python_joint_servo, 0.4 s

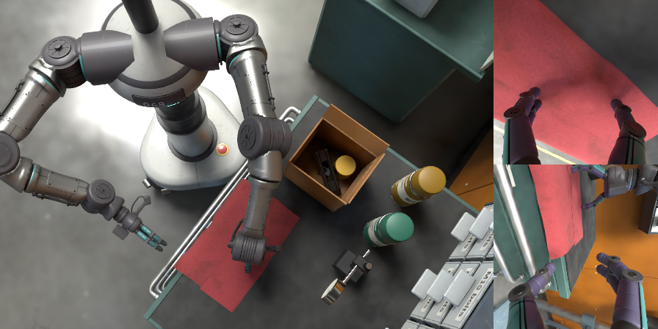R joints 106 42 49 114 -26 24 -54, 416 -51 58, 66 66 -35, 24 25 94, 45, tips 0 -29 96, 8 28 97, -8 28 97. L joints 107 9 35 48 141 68 10, 460 149 18, 0 0 -100, 98 -19 0, 78, tips 0 45 96, 8 -44 97, -8 -43 97. Torso joints 323. Camera 496 141 1257, -19 2 -98, 13 99 0
right.servo_j([1.844, 0.725, 0.850, 1.989, -0.459, 0.424, -0.949])
right.gripper.move(0.045)
right.move_thumb(0.000, -0.029, 0.096)
right.move_index(0.008, 0.028, 0.097)
right.move_middle(-0.008, 0.028, 0.097)
left.servo_j([1.875, 0.155, 0.610, 0.846, 2.460, 1.193, 0.167])
left.gripper.move(0.078)
left.move_thumb(0.000, 0.045, 0.096)
left.move_index(0.008, -0.044, 0.097)
left.move_middle(-0.008, -0.043, 0.097)
torso.move(0.323)

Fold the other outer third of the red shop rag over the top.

right.servo_j([1.799, 0.703, 0.868, 1.952, -0.484, 0.429, -0.939])
left.servo_j([1.974, 0.197, 0.682, 0.987, 2.363, 1.221, -0.192])
left.gripper.move(0.067)
left.move_thumb(0.000, 0.041, 0.096)
left.move_index(0.008, -0.040, 0.097)
left.move_middle(-0.008, -0.039, 0.097)
